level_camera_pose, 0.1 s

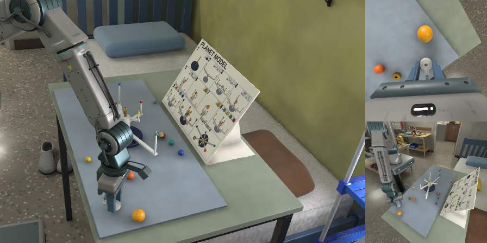R -113 822 802, -1 100 0, -27 0 -96, 31. Base. Camera 865, 5 56 83, 100 -9 0
R472705451499600500473500404031 B500500500

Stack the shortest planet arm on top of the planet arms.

R472698457499600500473500404000
